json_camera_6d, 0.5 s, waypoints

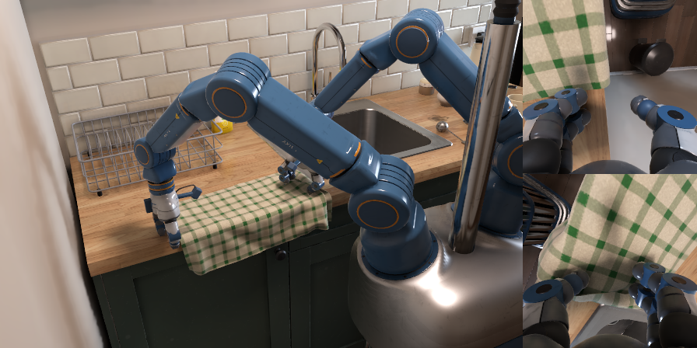R 108 20 1333, -15 79 59, -79 -46 41, 50, tips 0 -37 116, 15 36 117, -15 36 117. L -220 142 1153, 8 91 41, 39 35 -85, 50, tips 0 37 116, 15 -36 117, -15 -36 117. Camera 1604, -5 -88 -48
{"right": {"position": [0.108, 0.020, 1.333], "rotation": [-0.599, 0.406, -0.690, -0.787, -0.457, 0.415], "gripper": 0.050, "thumb": [0.000, -0.037, 0.116], "index": [0.015, 0.036, 0.117], "middle": [-0.015, 0.036, 0.117]}, "left": {"position": [-0.220, 0.142, 1.153], "rotation": [0.918, -0.227, 0.326, 0.390, 0.353, -0.851], "gripper": 0.050, "thumb": [0.000, 0.037, 0.116], "index": [0.015, -0.036, 0.117], "middle": [-0.015, -0.036, 0.117]}}

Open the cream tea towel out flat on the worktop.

{"right": {"position": [0.112, 0.020, 1.334], "rotation": [-0.599, 0.407, -0.690, -0.788, -0.456, 0.414], "gripper": 0.051, "thumb": [0.000, -0.037, 0.116], "index": [0.015, 0.037, 0.117], "middle": [-0.015, 0.036, 0.117]}, "left": {"position": [-0.226, 0.143, 1.151], "rotation": [0.918, -0.227, 0.327, 0.390, 0.352, -0.851], "gripper": 0.050, "thumb": [0.000, 0.037, 0.116], "index": [0.015, -0.035, 0.117], "middle": [-0.015, -0.036, 0.117]}}
